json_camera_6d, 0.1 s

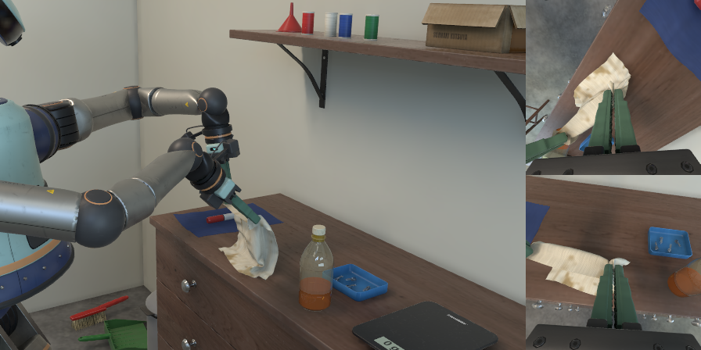R -22 91 1294, 56 56 61, 59 24 -77, 2. L -80 55 1419, 15 97 21, 26 -24 94, 3. Camera 581, 3 -96 -28
{"right": {"position": [-0.022, 0.091, 1.294], "rotation": [0.580, -0.790, 0.199, 0.591, 0.240, -0.770], "gripper": 0.002}, "left": {"position": [-0.080, 0.055, 1.419], "rotation": [-0.954, 0.088, 0.285, 0.257, -0.244, 0.935], "gripper": 0.003}}

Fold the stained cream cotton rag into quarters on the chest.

{"right": {"position": [-0.021, 0.091, 1.294], "rotation": [0.579, -0.791, 0.199, 0.591, 0.238, -0.771], "gripper": 0.002}, "left": {"position": [-0.081, 0.054, 1.420], "rotation": [-0.954, 0.089, 0.285, 0.257, -0.247, 0.934], "gripper": 0.006}}
